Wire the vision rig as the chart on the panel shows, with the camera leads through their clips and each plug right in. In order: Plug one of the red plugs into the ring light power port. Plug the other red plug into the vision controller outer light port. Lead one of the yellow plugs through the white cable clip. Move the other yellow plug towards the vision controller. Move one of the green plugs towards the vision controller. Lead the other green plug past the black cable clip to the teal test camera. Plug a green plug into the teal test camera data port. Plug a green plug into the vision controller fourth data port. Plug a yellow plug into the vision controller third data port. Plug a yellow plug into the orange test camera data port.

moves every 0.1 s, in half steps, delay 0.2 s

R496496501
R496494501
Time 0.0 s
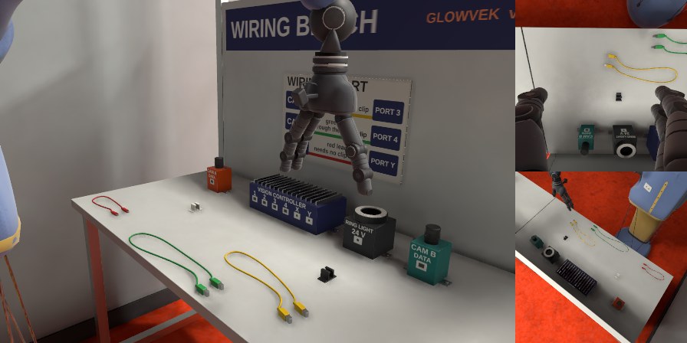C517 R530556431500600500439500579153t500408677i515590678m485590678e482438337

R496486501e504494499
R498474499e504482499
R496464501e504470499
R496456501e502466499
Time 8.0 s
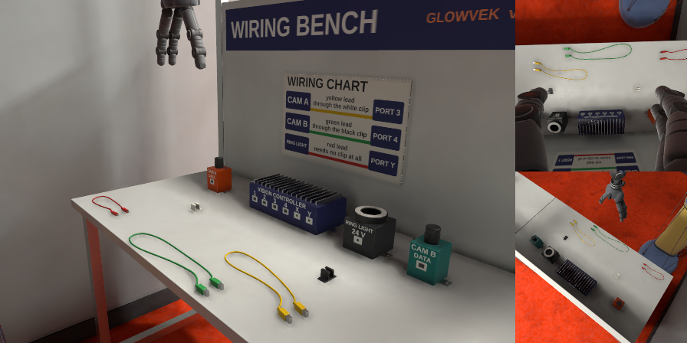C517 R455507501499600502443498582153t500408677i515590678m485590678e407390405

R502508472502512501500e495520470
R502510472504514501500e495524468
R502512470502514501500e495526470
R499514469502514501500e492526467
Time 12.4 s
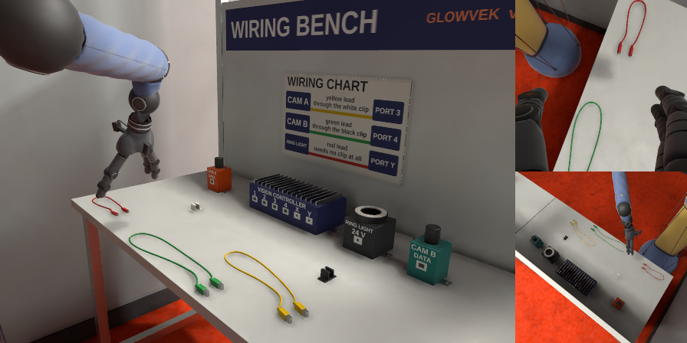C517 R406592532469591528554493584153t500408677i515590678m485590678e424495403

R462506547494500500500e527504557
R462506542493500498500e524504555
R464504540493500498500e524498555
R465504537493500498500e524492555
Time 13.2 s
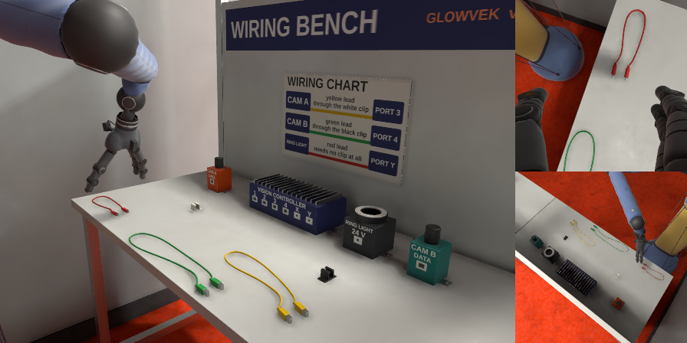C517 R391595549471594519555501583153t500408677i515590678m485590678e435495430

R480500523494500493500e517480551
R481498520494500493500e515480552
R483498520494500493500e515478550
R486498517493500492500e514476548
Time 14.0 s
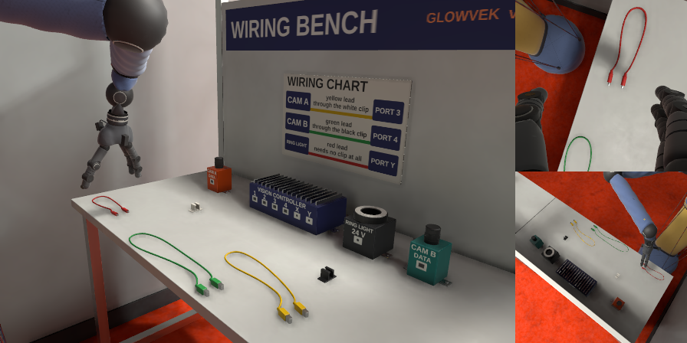C517 R386596557480598510556503583153t500408677i515590678m485590678e442485453

R496496507495500491500e508470535
R498496507496500493500
R499496504496500493500e505474530
R501496504495502491500e505470532
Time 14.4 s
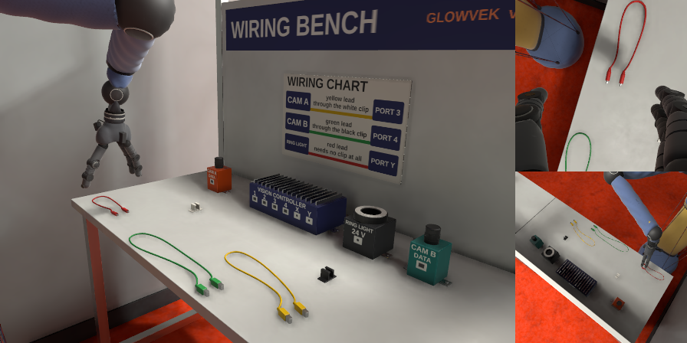C517 R386596559486599506557503582153t500408677i515590678m485590678e444480462

R501494504495502491500
R501496502496502493500e502482522
R502494501496500493500e504472522
R502494501496500493500e502478522
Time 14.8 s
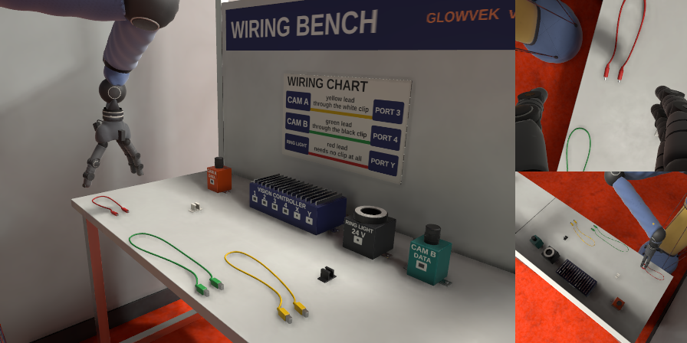C517 R387596559492600504558502581153t500408677i515590678m485590678e444475469

R502494501496500495500e501480518
R502496501498502494500e501482512
R502496501498502494500e501488510
R502494499498500494500e500490508
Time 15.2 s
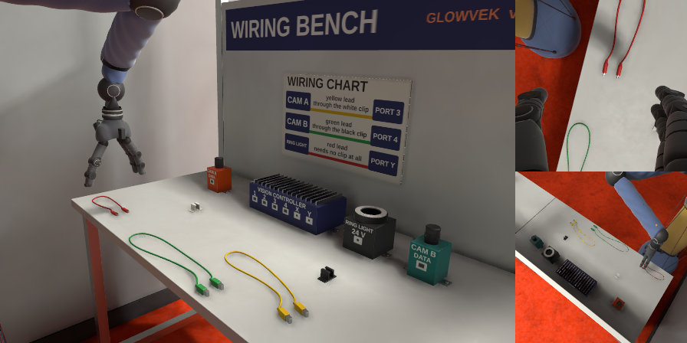C517 R388595560496600502558501581153t500408677i515590678m485590678e445470474

R502494499e498486509
R500496500499500496500
R500496500
hold
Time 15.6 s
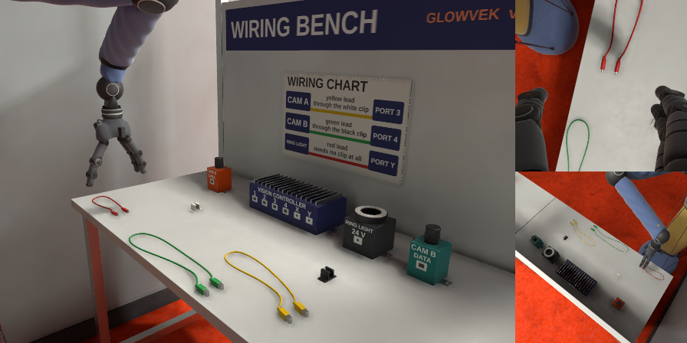C517 R389595559499600501559500581153t500408677i515590678m485590678e445467477

R498496501498500499500
R498498501
hold
hold
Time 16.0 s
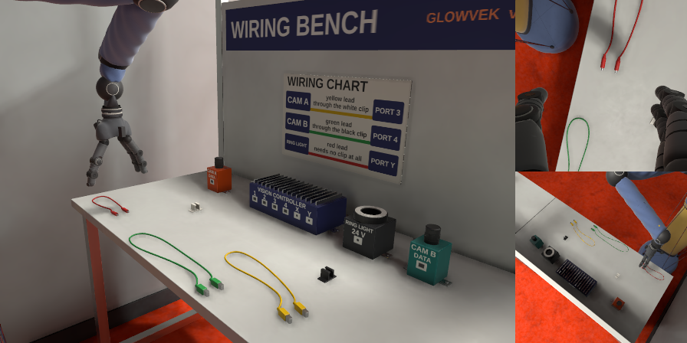C517 R390594559500600500559500581153t500408677i515590678m485590678e445467478

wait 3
R494496502
R492494502
hold
hold
R498498499
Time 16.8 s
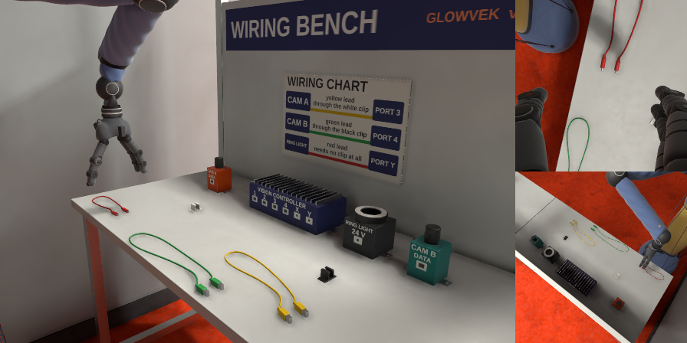C517 R389594560500600500559500581153t500408677i515590678m485590678e445466478

R498504499t500504500i500496500m500496500
R498530499t500512500i500488500m500488500
R498560501e499536502
R498574501t500510499i500490499m500490499e497548503
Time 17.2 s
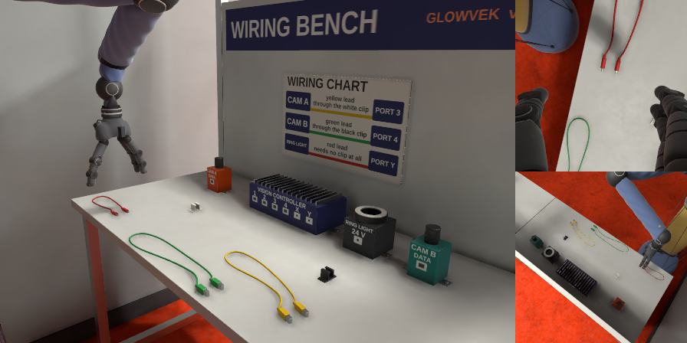C517 R389597560500600500559500581149t500413677i515585679m485585679e445468478

R496574501502500499500t500508499i500489499m500489499e496550499
R495576497t500507500i500489500m500489500e495550497
R498568499t500506500i500488500m500488500e494546500
R496540499t500506500i500487500m500487500
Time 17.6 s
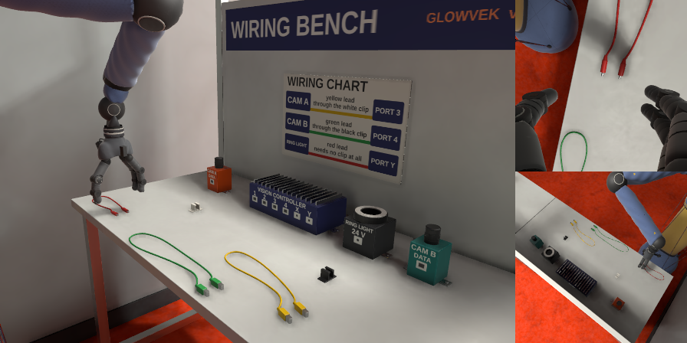C517 R389614560500600499559501581122t500426676i515570678m485570678e443478481

R498512499t500507500i500488500m500488500
Rt500508500i500488500m500488500
Rt500509500i500488500m500488500
Rt500509500i500488495m500488495
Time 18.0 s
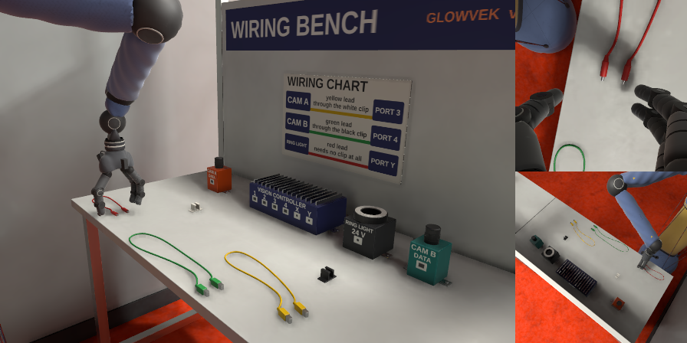C517 R389619559500600500559500581100t500434677i515555678m485555678e443482481

Rt500509500i500488490m500488490
Rt500510500i500487483m500487483
Rt500509500i500488487m500488487
Rt500512493i500489492m500489492
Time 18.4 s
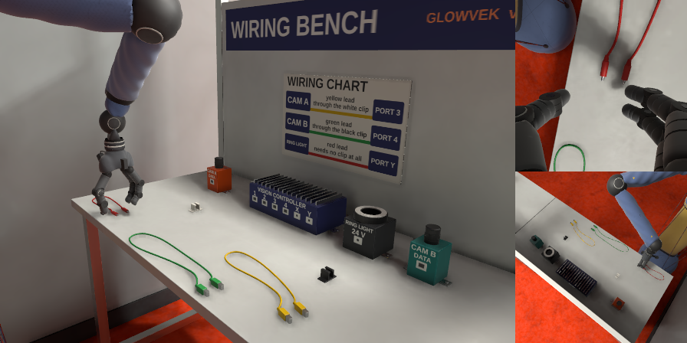C517 R389619559500600500559500581071t500445677i515538668m485538668e443482481

Rt500512488i500490498m500490498
Rt500512484i500494499m500494499
Rt500512488i500495500m500495500
Rt500509493i500495500m500495500
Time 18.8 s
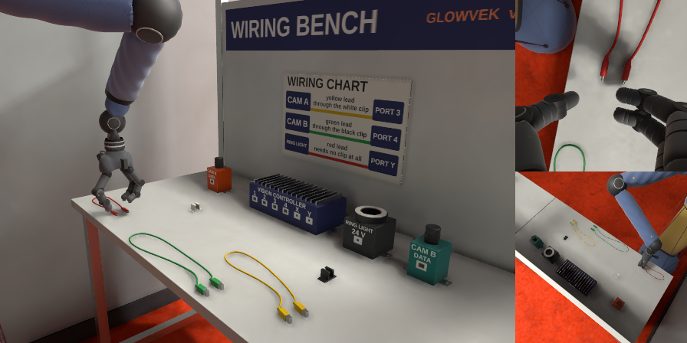C517 R389619559500600500559500581043t500461665i515526660m485526660e443482481

Rt500507498i500496500m500496500
Rt500505500
Rt500505500
R493498506
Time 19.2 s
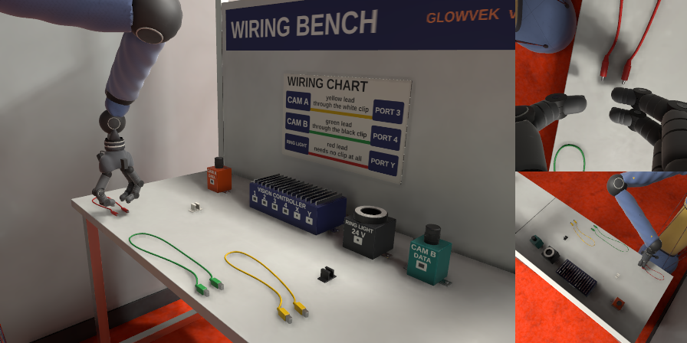C517 R389619559500600500559500581029t500471659i515522660m485522660e443482481

R486498517t500506497i500496498m500496498
R483498522t500501500i500499500m500499500
R489496514t500504499i500497499m500497499
R495496504t500501502i500502501m500502501
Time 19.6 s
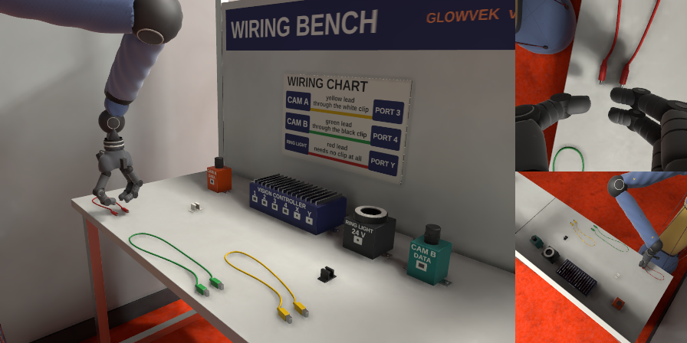C517 R387620562500600500559500581021t500476657i515520659m485520659e443483484

hold
hold
R492504502500502500500
R486512508
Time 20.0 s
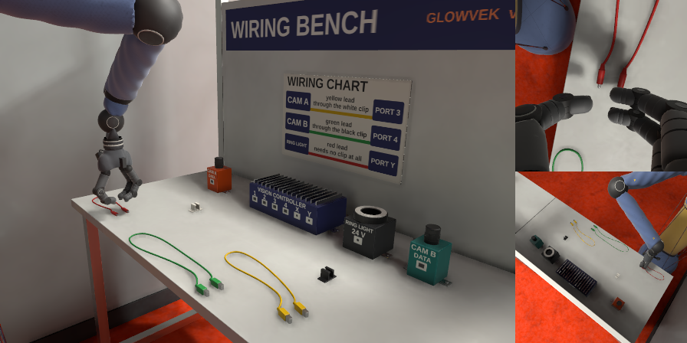C517 R387619563500600500559500581022t500477659i515521660m485521660e443483484

R477522513500502500500
R472528517499504498500
R472530517e491528528
R473530514502502499500e492524521
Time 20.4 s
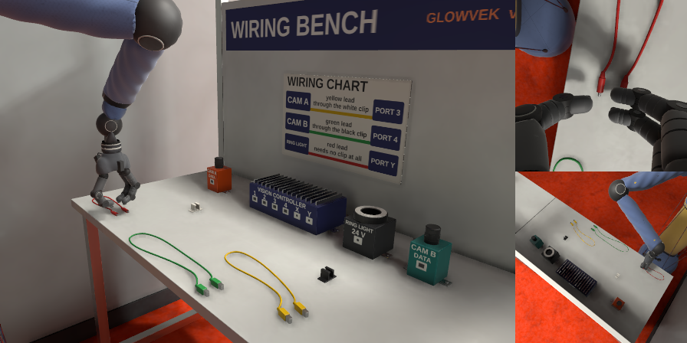C517 R383624565500600500561500580022t500477659i515521660m485521660e441487489

R479528508
R486522502500502500500
R488514495
R489510491
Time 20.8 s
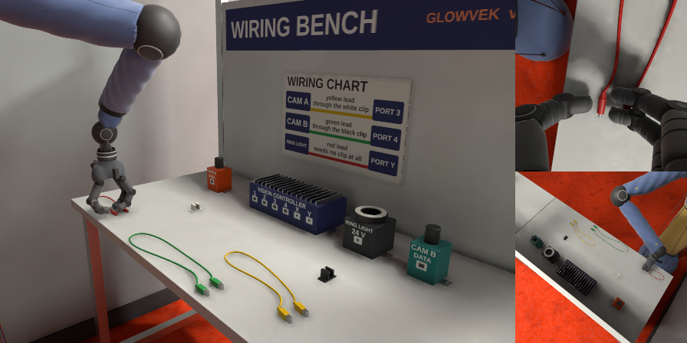C517 R379630567500600500562500579022t500477659i515521660m485521660e440492494

R488508489
R488510487500500500500
R491510490
R494510493m500500501
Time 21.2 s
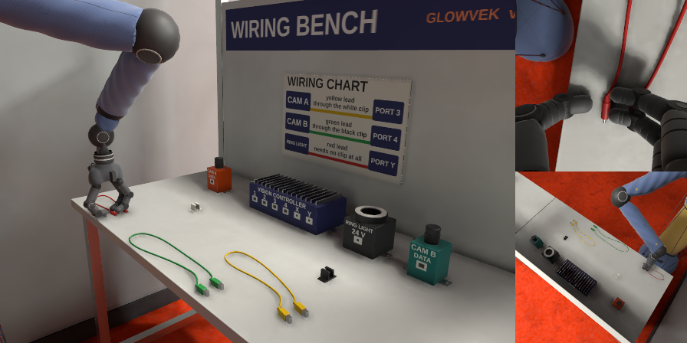C517 R377632565501600501562498578022t500477659i515521660m485522659e439494493

R496510495m500500502
Rm500500502
hold
Rm500499502
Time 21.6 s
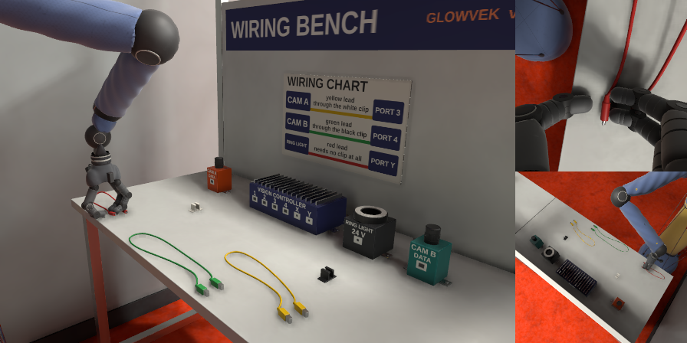C517 R377632565502600502562497579022t500477659i515521660m485522659e439494492

Rt500504499i500496500m500497501
R498506499t500505500i500495500m500496501
R498502499
Rt500503500i500495500m500496501
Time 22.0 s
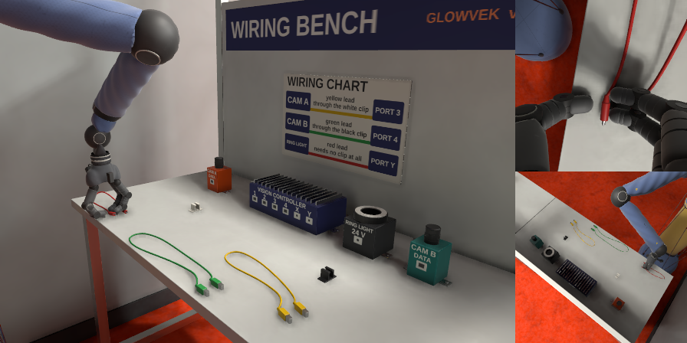C517 R377632565502600502562497579017t500480659i515519660m485520659e439494492

Rt500503500i500495501m500496501
Rt500503499i500495500m500496500
Rt500504500i500495500m500496501
Rt500504500i500495500m500496501
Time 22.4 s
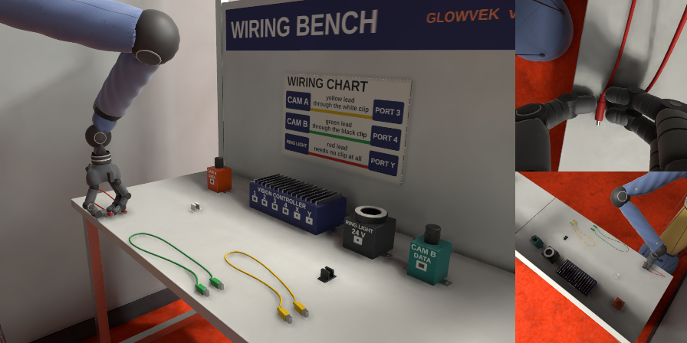C517 R377631565502600501562498579008t500484659i515513660m485515659e439494492

R498502499t500499500i500495500m500502501
Ri500494500
Ri500494499
Rt500504498i500498498m500498500
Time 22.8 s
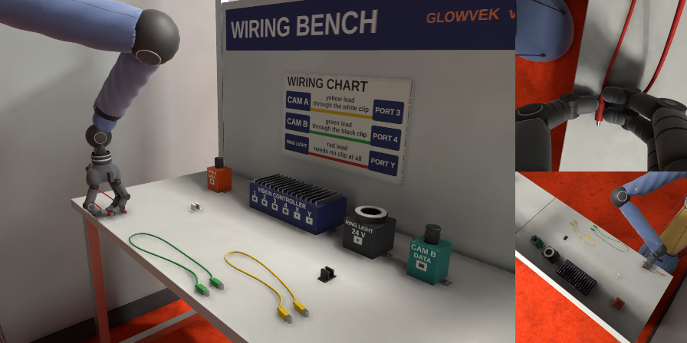C517 R377632564501600501562499578005t500484659i515509661m485514659e439494492

Ri500499498
R498500499t500505498
R500496500
R500488500
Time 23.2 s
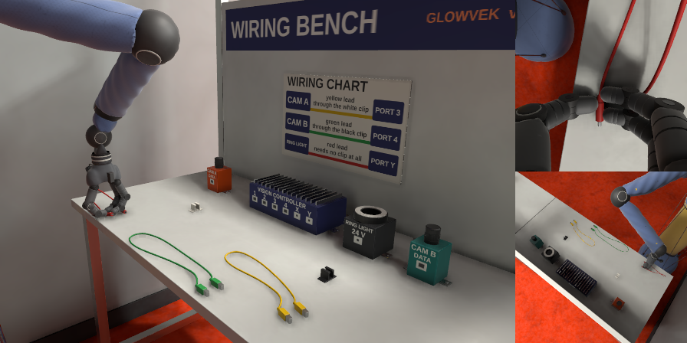C517 R377632564501600501562499578004t500485658i515508660m485513659e439494492

R498480501i500497499m500497499e503486497
R496470499e505478496
R496466499t500505498i500496498m500496498e505478496
R496476501t500505497
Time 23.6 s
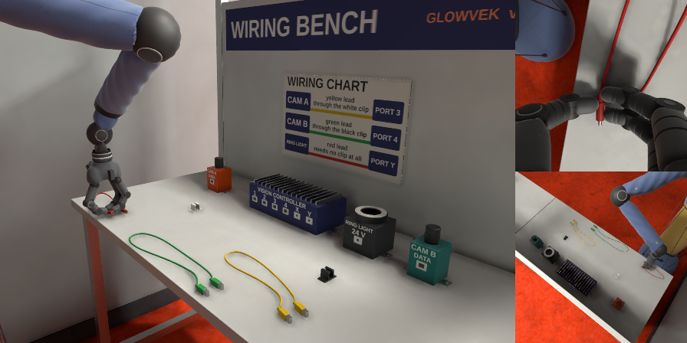C517 R377628564500600501562499579004t500485659i515509660m485514660e440491492

Rt500506497i500495497m500495498
hold
R498498499t500507496i500494497
Rm500494498
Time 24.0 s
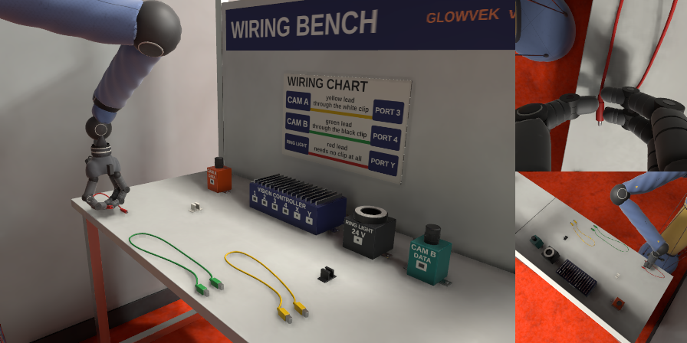C517 R377625564500600500562500579004t500485659i515509660m485513660e440489492

hold
Rt500509495i500493496m500494497
B501497500
Rt500510495i500492496m500493497 B502491500
B503484500
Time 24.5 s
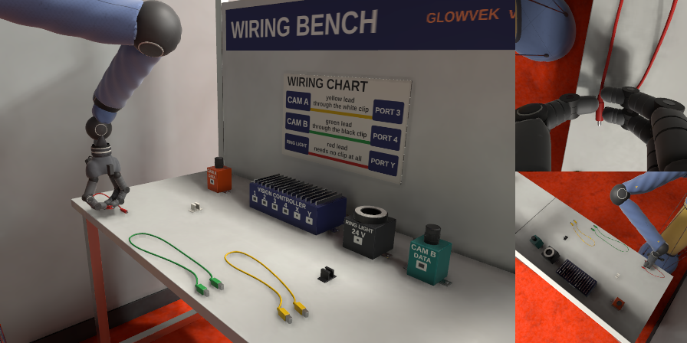C517 R377625564500600500562500579003t500485659i515509660m485512660e441489492

Rt500511494i500491495m500492496 B505476500
B506469500
Rt500512492i500490494m500491495 B508463500
B509458500
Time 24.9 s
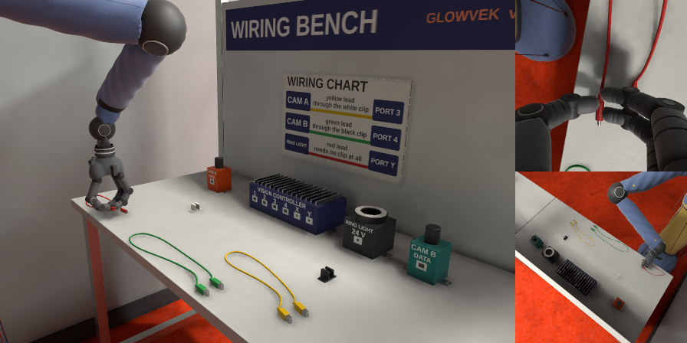C517 R383625559500600500562500579003t500486660i515509661m485512660e449489485

B509454500
Rt500513491i500489493m500490495 B510452500
B510451500
B510451500
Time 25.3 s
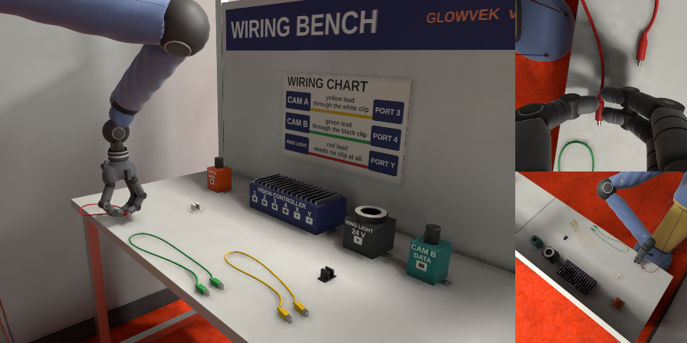C517 R399625547500600500562500579003t500486660i515509661m485512660e464489474

Rt500515491i500487493m500490495 B510452500
B509455500
Rt500516490m500489494 B508459500
Rt500516489i500486492m500488494 B507464499
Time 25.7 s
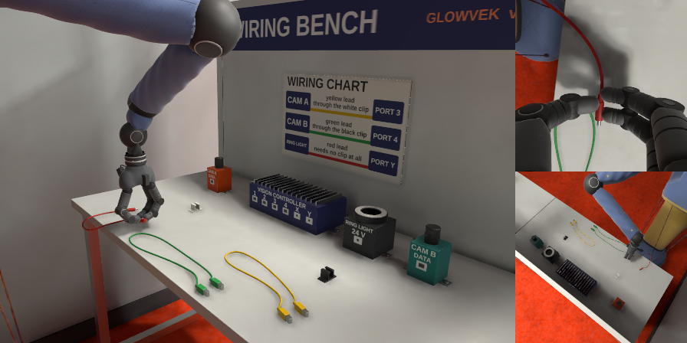C517 R417625533500600500562500579002t500486660i515509661m485512660e481489461

B506470499
Rt500517488i500485491m500487493 B505477500
B504484500
hold
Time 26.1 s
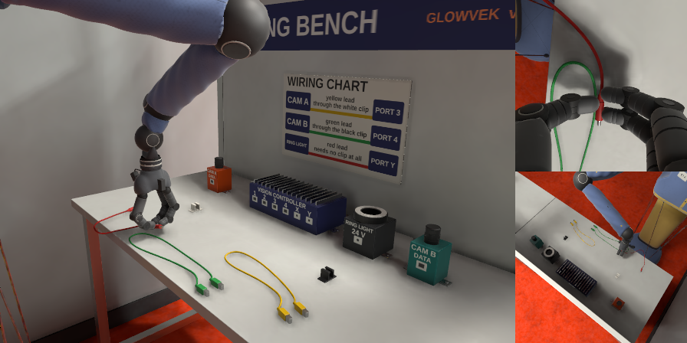C517 R427625525500600500562500578002t500486660i515509661m485512660e491489453

Rt500519487i500484490m500486492
hold
hold
hold
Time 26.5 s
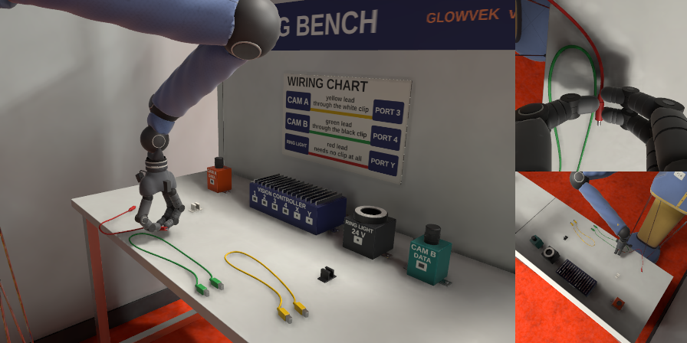C517 R429625524500600500562500578002t500486660i515509661m485512660e493489452

R499498498
hold
hold
R512494497500496500500
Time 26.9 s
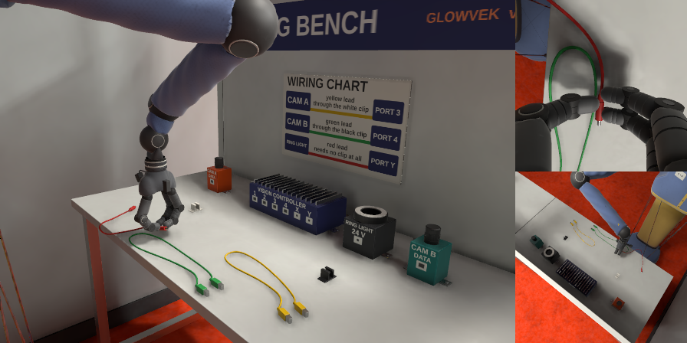C517 R429625524500600500562500578002t500486660i515509661m485512660e493489452

R529488494500490500500
R554482486500482500500
R574480481500476500500
R587476477500472500500e513458436
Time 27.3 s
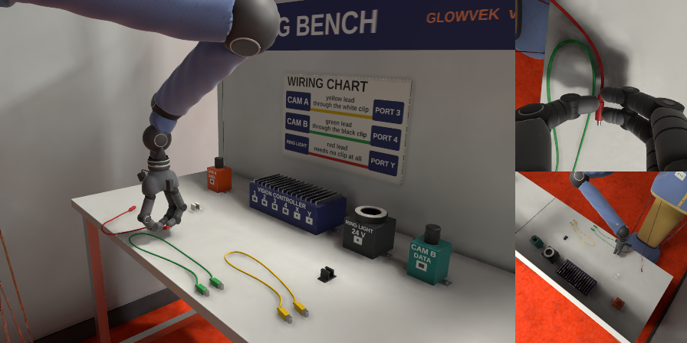C517 R434624523500600500558500582002t500486660i515509661m485512660e494486446

R595474474500470500500e511454436
R597476474500470500500e508458435
R597480474500470500500
R597486474499468498500
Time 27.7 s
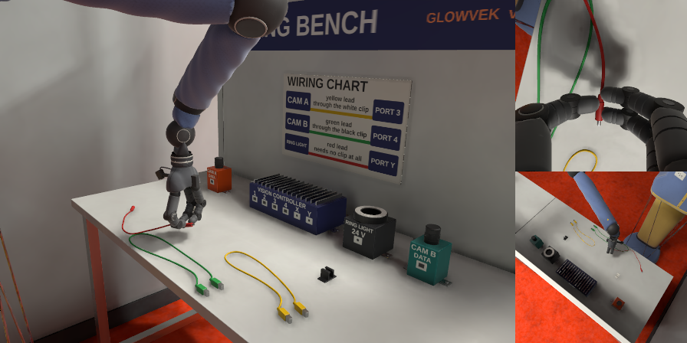C517 R454619517500600500539500592002t500486660i515509661m485512660e497477433

R598492473499468498500
R599494475499468498500e501476460
R599496475499468498500e501476466
R599496475499468498500e499486469
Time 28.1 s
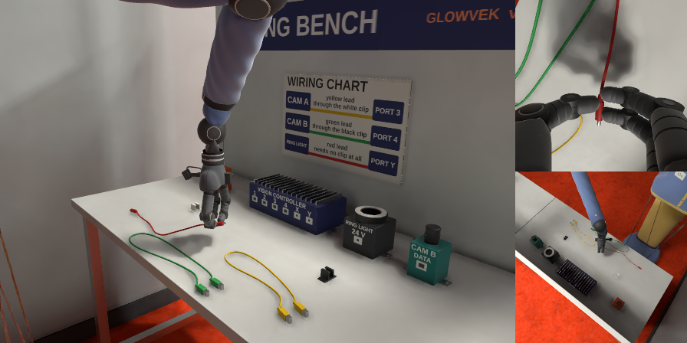C517 R476617512500600500516500599002t500486660i515509661m485512660e497472422

R598496473499468498500e499486475
R598496473500468500500e499484484
R598496473499468498500e499496482
R598496473499468498500e495516476
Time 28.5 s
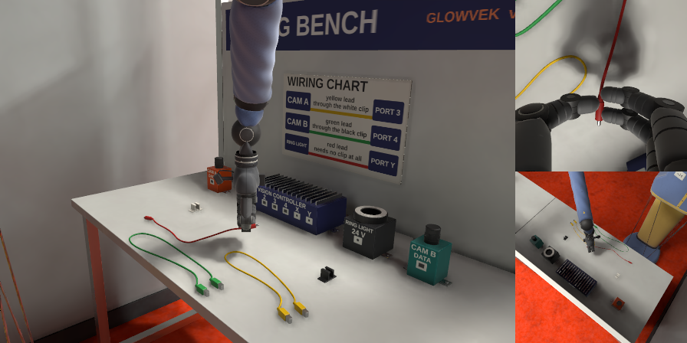C517 R498617506500600500492500600002t500486660i515509661m485512660e497468417

R596498472499470498500
R598502473499470498500
R595512474500468500500
R598512478500468500500
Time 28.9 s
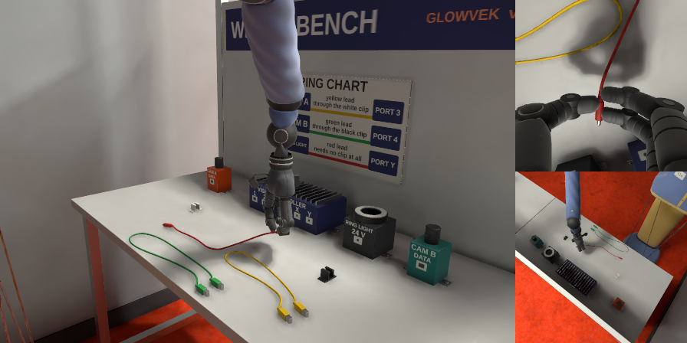C517 R520618500499600500469500595002t500486660i515509661m485512660e496469414

R597514476499470498500e504510536
R589514476499472498500e504510541
R580510481499474498500e499522534
R562506484499480498500e499534525
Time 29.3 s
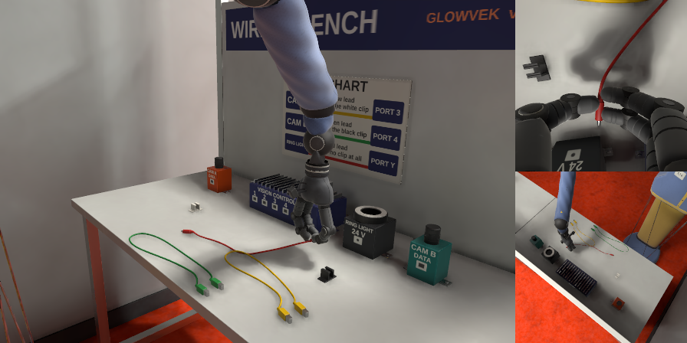C517 R541622495498600500447500585002t500486660i515509661m485512660e497470420

R538506489499486498500e500532523
R517500495
hold
R496496499499500498500
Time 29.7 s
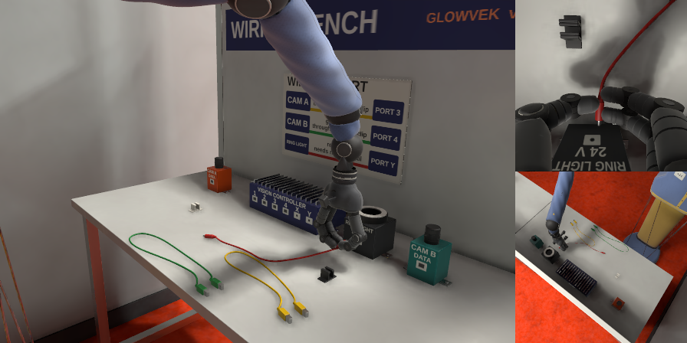C517 R554624492498600499436499577002t500486660i515509661m485512660e497474423

hold
hold
hold
hold
